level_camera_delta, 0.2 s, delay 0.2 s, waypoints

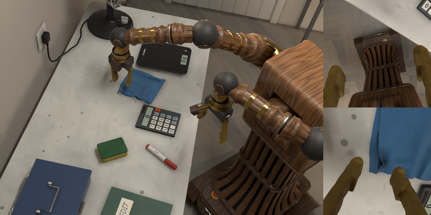R -43 1169 1097, 6 100 -2, 91 -6 -42, 43. L 266 1046 797, 0 100 0, -57 0 82, 100. Camera 1965, 7 77 64, 100 -10 0

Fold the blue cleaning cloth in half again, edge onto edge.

R552505565503493506479 L500500501500500500500
